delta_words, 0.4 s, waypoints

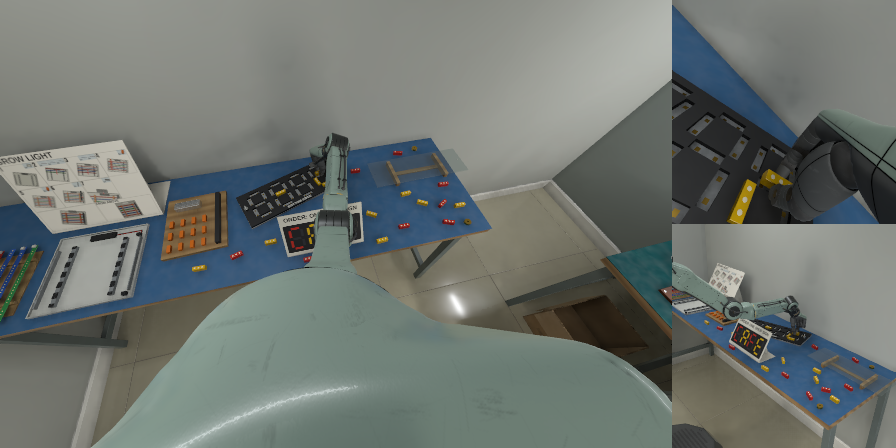R -76 753 736, -1 100 2, -48 -3 88, 1, tips 20 41 148, 21 70 150, 8 53 81, -13 50 72. Base. Camera 799, 0 86 51, 100 0 0

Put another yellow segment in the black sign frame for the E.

R down 5 tipaway 0 close 1t500505498i500496499m500500501r500500501
